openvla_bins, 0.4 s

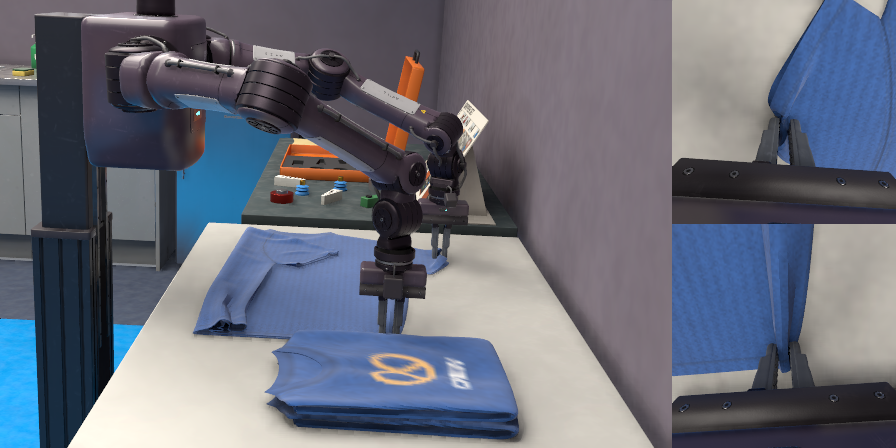R 91 188 1550, -5 97 26, 100 6 -2, 13. L 234 66 2034, -4 97 26, -100 -5 3, 11. Base. Camera 1387, 4 -97 -26

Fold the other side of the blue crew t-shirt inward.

128 128 127 128 128 128 17 128 128 128 128 128 128 7 128 128 128
